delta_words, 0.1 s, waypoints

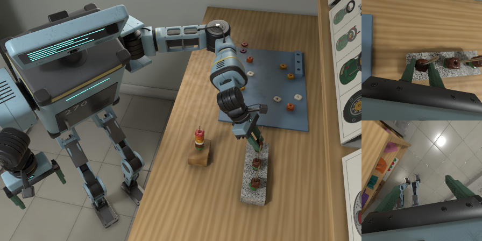R -421 812 453, 0 100 0, -78 0 -62, 110. L 236 970 721, 51 82 -27, -46 0 -89, 31. Base. Camera 1055, -3 76 65, 100 4 0

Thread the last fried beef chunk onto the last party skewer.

R right 0 L away 1 tipaway 0 close 9 B500500500
